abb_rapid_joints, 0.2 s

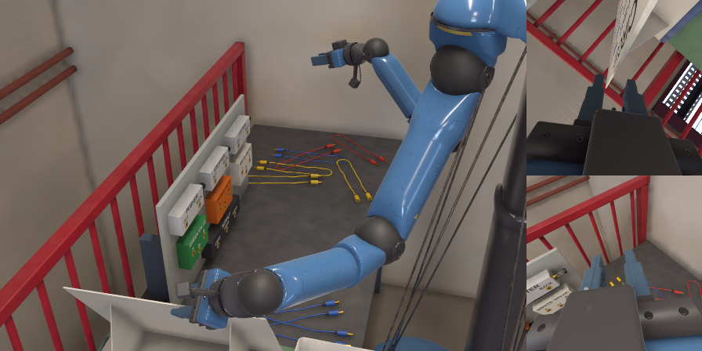R joints 29 -8 140 1 -62 0, 482 -432 460, 83 -44 -34, -47 -88 0, 28. L joints 58 30 78 55 -91 149, 532 602 362, 78 -29 -56, -4 87 -50, 28. Torso joints 831. Base. Camera 135 1353 1157, 25 -81 -53, -96 -27 -3
T_ROB_R: MoveAbsJ [28.5,-7.8,140.2,0.6,-62.3,-0.4], vmax, fine, tool0;
T_ROB_R: g_MoveTo 27.9;
T_ROB_L: MoveAbsJ [58.3,30.4,78.1,54.6,-91.1,148.6], vmax, fine, tool0;
T_ROB_L: g_MoveTo 27.8;
Set_torso [830.6];
Set_base [0.0,0.0,0.0];

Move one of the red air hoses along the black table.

T_ROB_R: MoveAbsJ [27.4,-7.7,139.2,0.8,-62.4,1.1], vmax, fine, tool0;
T_ROB_L: MoveAbsJ [57.9,31.8,77.7,54.9,-92.4,147.9], vmax, fine, tool0;
